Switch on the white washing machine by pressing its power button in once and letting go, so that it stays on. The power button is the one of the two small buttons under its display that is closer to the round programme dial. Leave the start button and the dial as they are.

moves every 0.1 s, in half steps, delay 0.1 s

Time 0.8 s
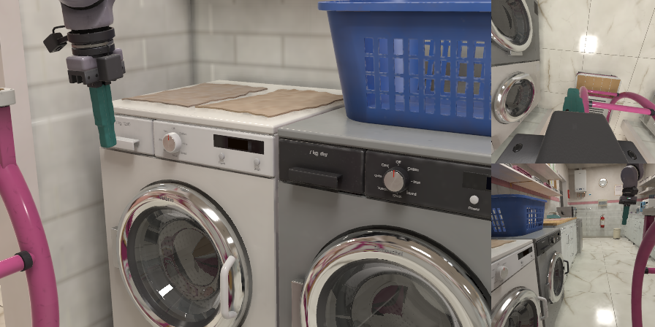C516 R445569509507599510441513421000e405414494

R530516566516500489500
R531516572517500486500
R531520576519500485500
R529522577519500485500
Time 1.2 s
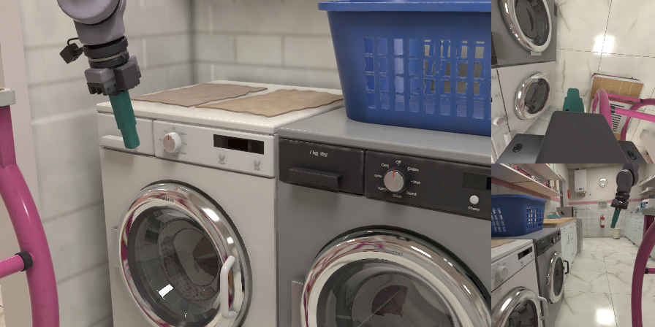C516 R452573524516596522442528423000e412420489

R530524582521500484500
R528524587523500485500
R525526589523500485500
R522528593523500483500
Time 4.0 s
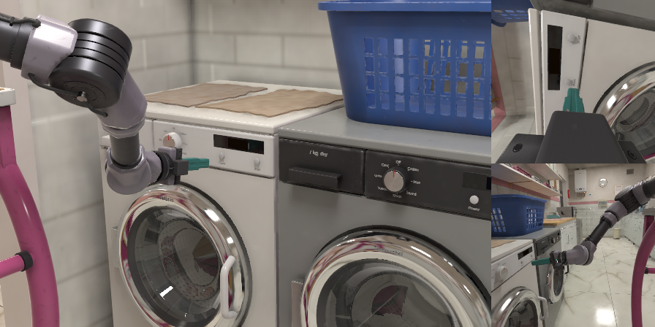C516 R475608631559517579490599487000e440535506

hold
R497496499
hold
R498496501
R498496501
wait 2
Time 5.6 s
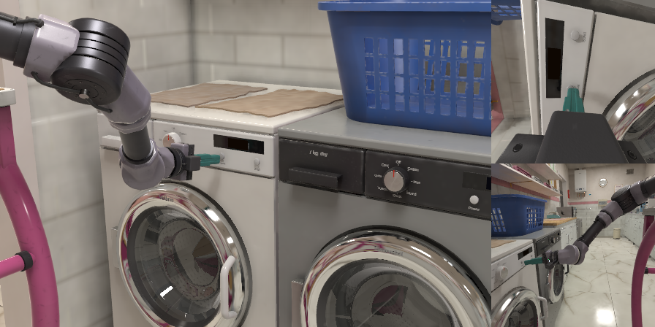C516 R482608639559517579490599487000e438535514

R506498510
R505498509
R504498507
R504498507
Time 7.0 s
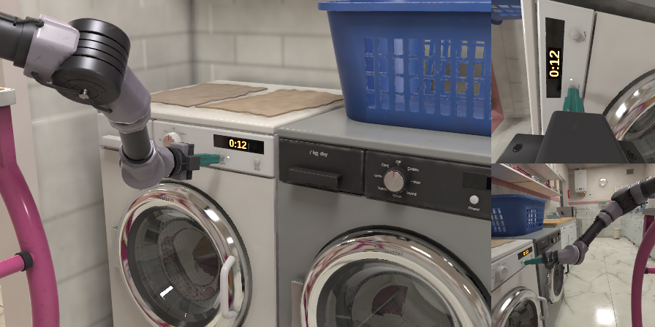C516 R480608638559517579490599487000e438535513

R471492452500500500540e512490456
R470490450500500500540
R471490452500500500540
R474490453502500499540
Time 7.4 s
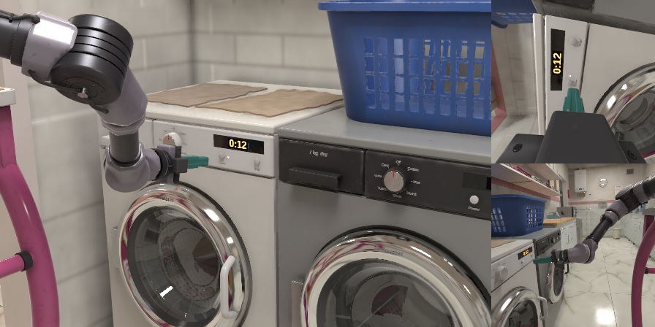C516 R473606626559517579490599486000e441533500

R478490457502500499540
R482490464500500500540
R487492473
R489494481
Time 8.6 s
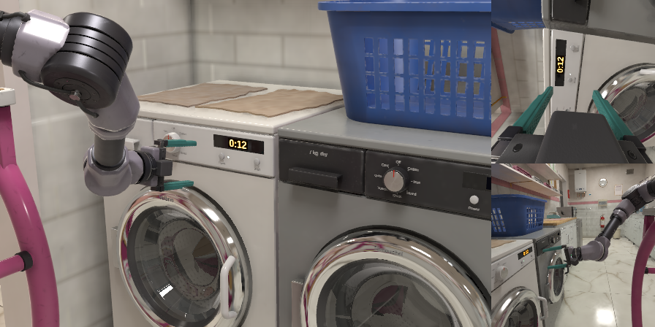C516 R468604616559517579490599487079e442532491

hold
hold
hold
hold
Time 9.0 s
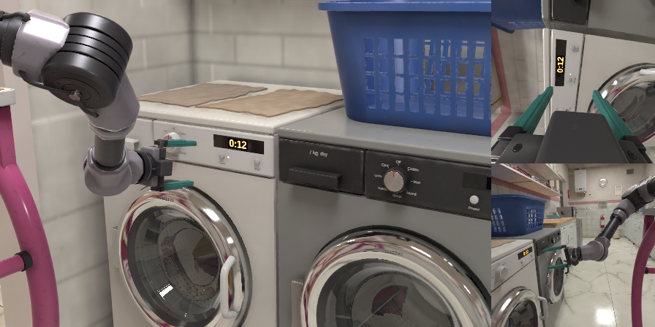C516 R468604616559517579490599487079e442533491

done
